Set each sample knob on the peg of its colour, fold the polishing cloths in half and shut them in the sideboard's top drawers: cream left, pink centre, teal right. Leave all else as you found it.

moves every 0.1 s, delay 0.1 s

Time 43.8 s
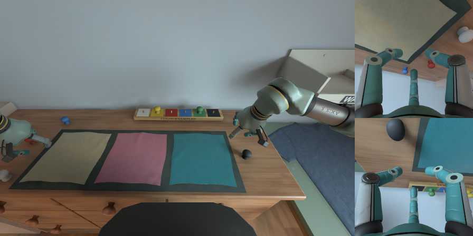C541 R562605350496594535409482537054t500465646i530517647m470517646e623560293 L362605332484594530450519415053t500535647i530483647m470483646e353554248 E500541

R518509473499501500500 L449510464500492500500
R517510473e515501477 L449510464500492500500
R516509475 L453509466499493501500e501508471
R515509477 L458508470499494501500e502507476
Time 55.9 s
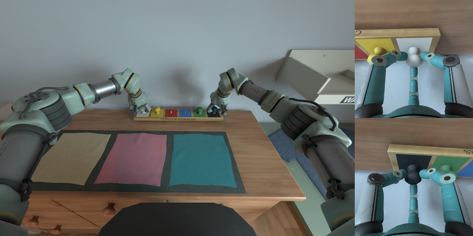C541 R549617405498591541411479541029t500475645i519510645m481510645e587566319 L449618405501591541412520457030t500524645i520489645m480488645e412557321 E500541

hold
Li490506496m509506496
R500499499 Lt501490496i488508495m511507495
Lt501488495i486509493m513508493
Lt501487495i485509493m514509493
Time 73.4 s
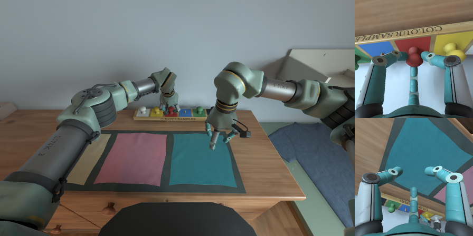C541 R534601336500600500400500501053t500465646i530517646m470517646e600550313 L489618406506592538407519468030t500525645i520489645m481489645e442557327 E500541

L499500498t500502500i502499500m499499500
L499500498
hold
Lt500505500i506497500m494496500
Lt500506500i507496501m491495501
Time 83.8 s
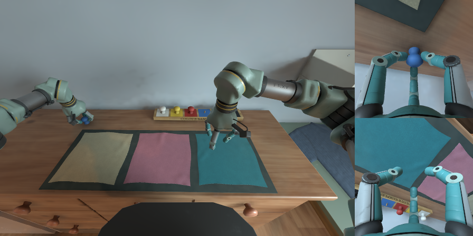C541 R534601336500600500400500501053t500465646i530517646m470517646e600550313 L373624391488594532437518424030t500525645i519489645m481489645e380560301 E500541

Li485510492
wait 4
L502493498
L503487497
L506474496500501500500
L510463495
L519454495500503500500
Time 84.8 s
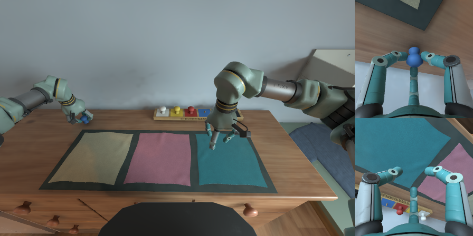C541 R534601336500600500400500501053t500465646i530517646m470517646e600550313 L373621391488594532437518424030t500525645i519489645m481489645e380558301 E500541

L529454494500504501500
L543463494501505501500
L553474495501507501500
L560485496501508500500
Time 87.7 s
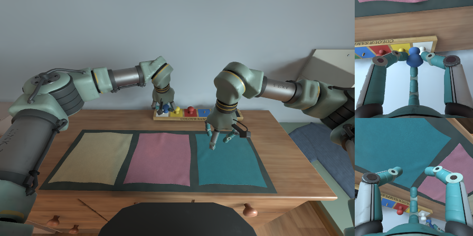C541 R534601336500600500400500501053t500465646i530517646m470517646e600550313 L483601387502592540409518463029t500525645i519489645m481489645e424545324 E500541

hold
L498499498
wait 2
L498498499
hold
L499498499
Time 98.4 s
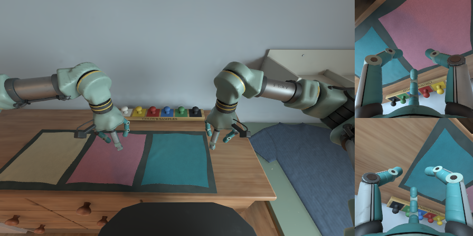C541 R534601336500600500400500501053t500465646i530517646m470517646e600550313 L442601336500600499400500502052t500535647i529483646m470483646e381540300 E500541

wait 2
E506500
E525500
E553500
E585500
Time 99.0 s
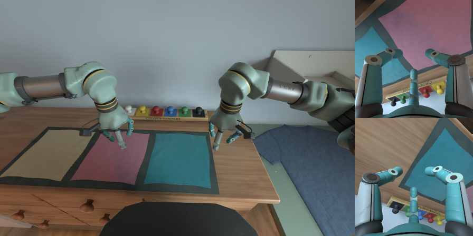C541 R539601334500600500400500506053t500465646i530517646m470517646e604550308 L447601339500600499400500507052t500535647i529483646m470483646e385540307 E503541

E614500
E638500
E653500
E660500
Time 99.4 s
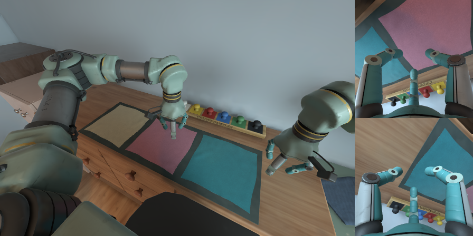C541 R582601303500600500415500552053t500465646i530517646m470517646e627550249 L503601350500600499415500553052t500535647i529483646m470483646e433540351 E531541

E658500
E647500
E627500
E599500
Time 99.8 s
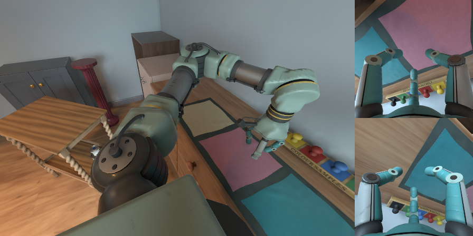C541 R608601236500600500465500594053t500465646i530517646m470517646e610550165 L575601321499600499466500594052t500535647i529483646m470483646e520540365 E569541

E566500
hold
hold
hold
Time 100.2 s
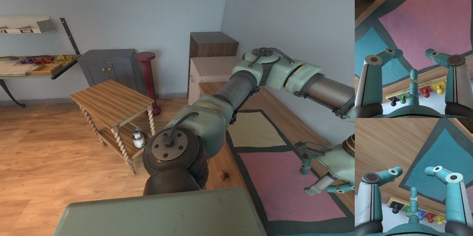C541 R605601204500600500493500600053t500465646i530517646m470517646e587550136 L597601296499600499494500600052t500535647i529483646m470483646e557540354 E585541

hold
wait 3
E494501
E475503
E447506
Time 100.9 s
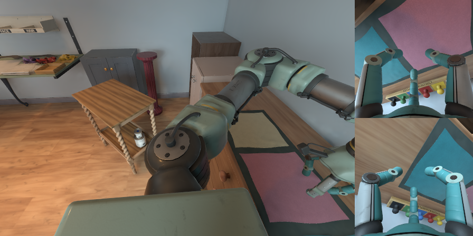C541 R605601205500600500493500600053t500465646i530517646m470517646e587550137 L597601296499600499493500600052t500535647i529483646m470483646e556540354 E585541

E415509
E386512
E362514
E346516
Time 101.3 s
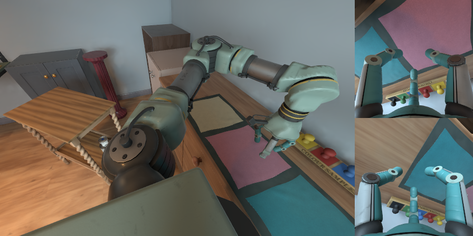C543 R608600245500600500458500591053t500465646i530517646m470517646e615550175 L567601328499600499458500591052t500535647i529483646m470483646e509539367 E564544

E339517
E342517
E354516
E374513
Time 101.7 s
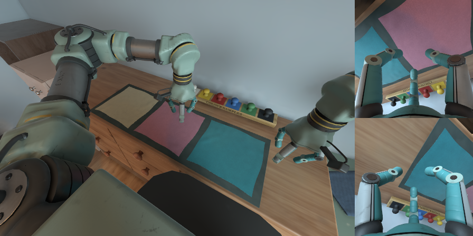C548 R575599312500600500410500544053t500465646i530517646m470517646e625548262 L492599351500600499410500545052t500535647i529483646m470483646e422538345 E525548

L500499499 E401510
E434507
hold
hold
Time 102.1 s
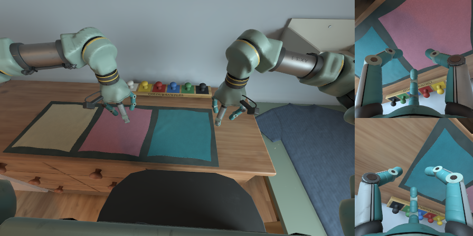C550 R537598337500600500400500504053t500465646i530517646m470517646e602548312 L445599339500600499400500505052t500535647i529483646m470483646e383537306 E502550

hold
hold
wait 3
B498501500
B491504500
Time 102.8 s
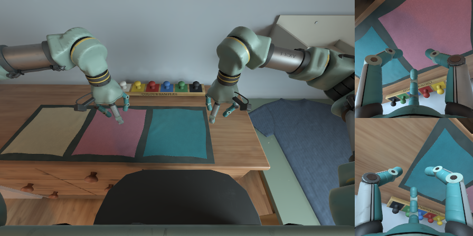C550 R534598338500600500400500501053t500465646i530517646m470517646e600548315 L442599338500600499400500502052t500535647i529483646m470483646e381537302 E500550

B481509499
B471514499
B462518500
B454522500
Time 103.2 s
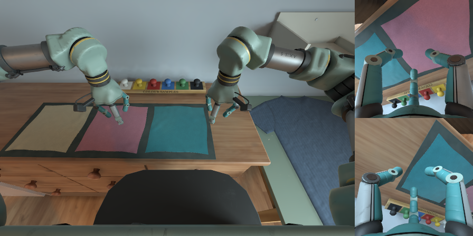C551 R533598337500600500400500501053t500465646i530517646m470517646e599547313 L442599337500600499400500502052t500535647i529483646m470483646e380537300 E500550

B448525499
B443528499
B440529500
B439530500
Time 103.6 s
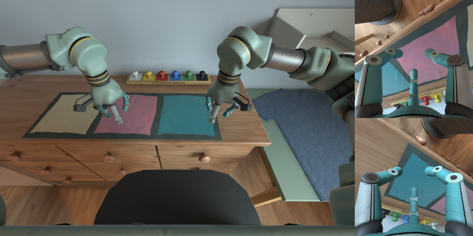C550 R534598338500600500400500501053t500465646i530517646m470517646e600547314 L442599337500600499400500502052t500535647i529483646m470483646e381537302 E500550

B439529499
B441528499
B445526499
B451524499
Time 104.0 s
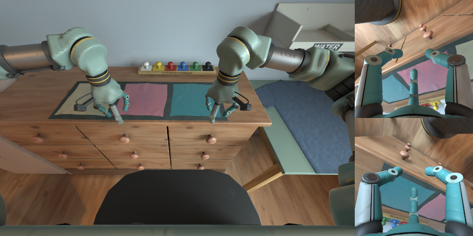C550 R534598338500600500400500501053t500465646i530517646m470517646e600548315 L442599338501600499400501502052t500535647i529483646m470483646e381537303 E500550

B458521500
B466517500
B475512500
B485507500
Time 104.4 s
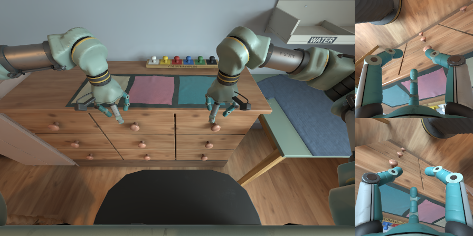C550 R534598339501600501400501501053t500465646i530517646m470517646e600548316 L442599339501600499400501502052t500535647i529483646m470483646e382537304 E500550

hold
hold
hold
hold
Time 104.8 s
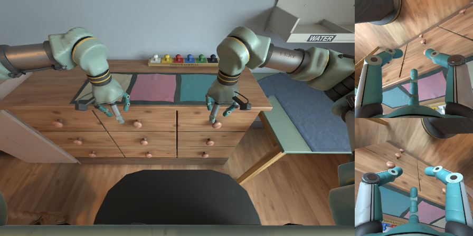C550 R534598339500600500400500501053t500465646i530517646m470517646e600548316 L442599339500600499400500502052t500535647i529483646m470483646e382537303 E500550

hold
hold
hold
hold
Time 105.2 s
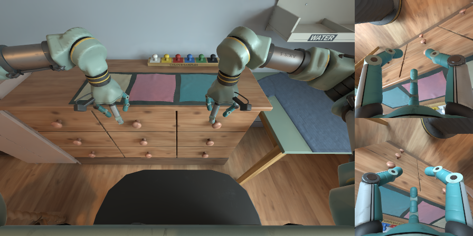C550 R534598338500600500400500501053t500465646i530517646m470517646e600548315 L442599338500600499400500502052t500535647i529483646m470483646e381537302 E500550

hold
hold
hold
hold
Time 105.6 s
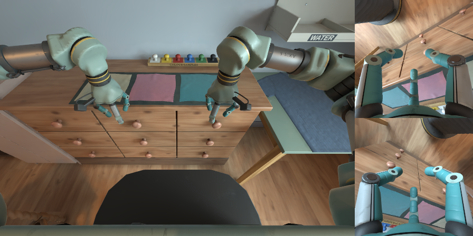C550 R534598338500600500400500501053t500465646i530517646m470517646e600548315 L442599338500600499400500502052t500535647i529483646m470483646e381537302 E500550

R504502499501500500500t500499500i501501500m499501500 L498502500501500499500
R508507501502500501500i502501500 L496508501502500499500t500501500i502499501m498498501
R516517503504500502500t500499500m499501500 L491518504504500498500
R524525506506501504500t500498500i502501500m498501500 L487527507507499496500t500502500i503499500m497498500
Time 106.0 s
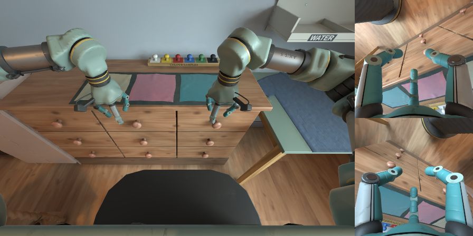C550 R534599339500600501400500501054t500465646i530517646m470517646e601548314 L441600338501600500400501502053t500535647i530483646m470483646e380538302 E500550

R532534508507501505500 L482537510509499495500t500502500
R537539509509501505500t500498500i502501500m498501500 L480544511510499494500t500503500i502499500m498499500
R539543510510501505500 L479549512511499494500
R540545510510501505500t500498500i502501500m498501500 L478551513512499493500t500503500i502498500m498499500
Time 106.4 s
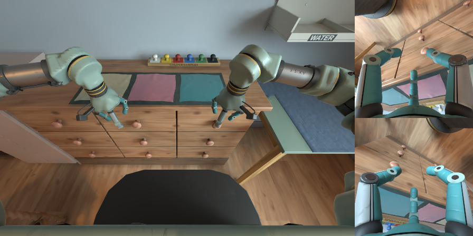C550 R543609341495600508400495502058t500463646i532518646m468519646e610556307 L436610342506600508400506501059t500538647i532482647m467481647e375546297 E500550

R541546511510501506500 L479552513512499493500
R540546511511501506500t500497500i502501500m498501500 L481551513513499493500t500502500i503498500m497499500
R536547510512501506500t500498500 L485547510514499492500m498499500e487530477
R531547509513501507500t500497500i502502500m497502500 L489541507516498491500t500502500i502499500m498499500e487527475
